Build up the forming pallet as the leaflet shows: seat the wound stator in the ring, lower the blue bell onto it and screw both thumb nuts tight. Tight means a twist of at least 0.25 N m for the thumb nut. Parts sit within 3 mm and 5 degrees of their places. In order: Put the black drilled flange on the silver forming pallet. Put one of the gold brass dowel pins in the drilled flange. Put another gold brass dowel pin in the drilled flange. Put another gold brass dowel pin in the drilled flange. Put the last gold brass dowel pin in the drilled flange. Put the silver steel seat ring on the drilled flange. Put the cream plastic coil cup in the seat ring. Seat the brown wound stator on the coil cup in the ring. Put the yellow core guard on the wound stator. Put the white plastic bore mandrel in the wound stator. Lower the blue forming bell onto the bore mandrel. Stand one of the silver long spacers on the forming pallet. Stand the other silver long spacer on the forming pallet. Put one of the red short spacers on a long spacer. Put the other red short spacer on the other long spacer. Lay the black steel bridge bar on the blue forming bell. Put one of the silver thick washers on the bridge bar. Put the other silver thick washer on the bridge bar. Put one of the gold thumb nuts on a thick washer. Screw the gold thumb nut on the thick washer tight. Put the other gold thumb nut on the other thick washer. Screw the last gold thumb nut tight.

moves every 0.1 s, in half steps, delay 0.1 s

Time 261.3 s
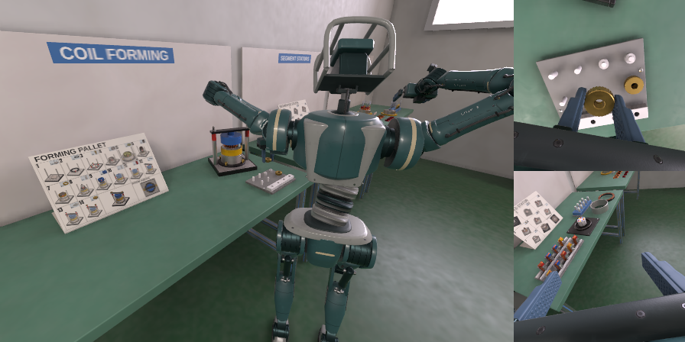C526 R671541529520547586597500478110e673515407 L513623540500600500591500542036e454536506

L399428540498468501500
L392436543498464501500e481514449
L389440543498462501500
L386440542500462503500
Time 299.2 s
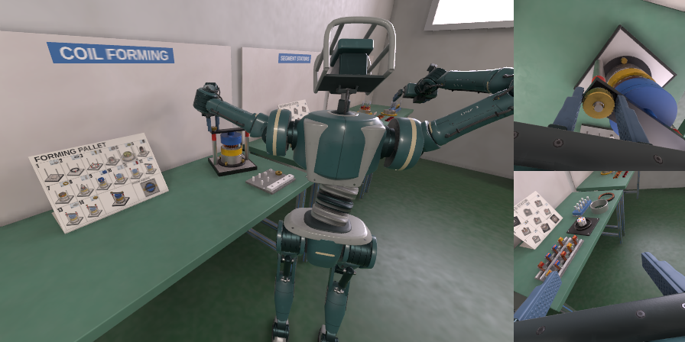C526 R671541529520547586597500478110e673515407 L440593571499600499559501581043e447541496

L500500500499394498500
L500500500499394498500
L500500500498396501500e507486502
L502500499497396500500
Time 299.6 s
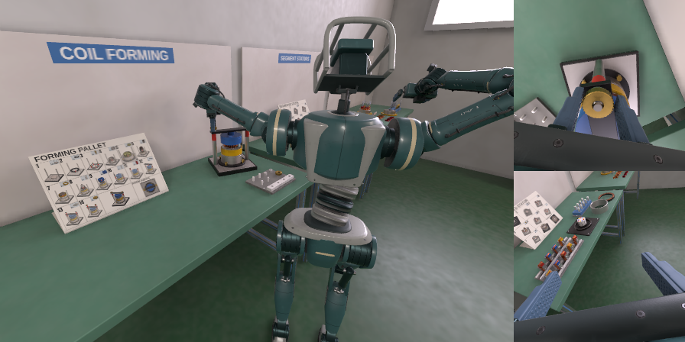C526 R671541529520547586597500478110e673515407 L440594571500600499486501599043e449537497

L500498500499418498500
L500500500500458500500
L500500500
hold
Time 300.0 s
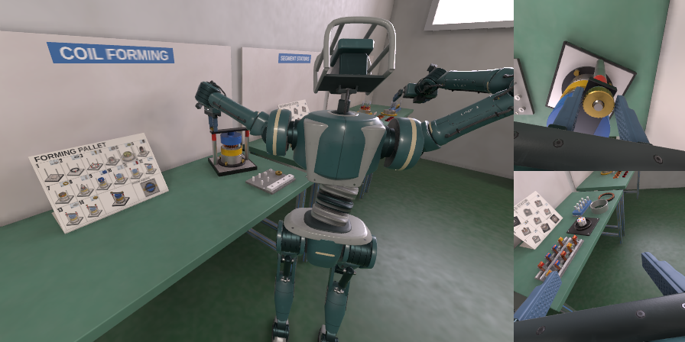C526 R671541529520547586597500478110e673515407 L440594571500600498442501582043e450535497

L500500500500500500479
L500500500
hold
hold
hold
